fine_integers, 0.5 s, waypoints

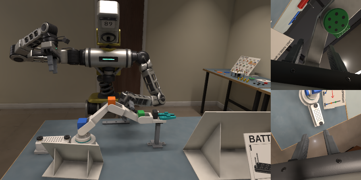R 355 -265 342, 43 13 -89, 90 -9 42, 35. L 502 90 171, 100 0 0, 0 51 86, 55. Base. Camera 1268 3 513, -95 14 -28, 14 99 4
35517,-26474,34195,20918,19632,6094,3496,50232,8990,17091,8069,14184,8043,5529,0,0,0

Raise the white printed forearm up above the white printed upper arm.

35516,-26477,34188,20925,19637,6106,3496,50484,8998,17137,8048,14197,8024,1606,-4,1,0
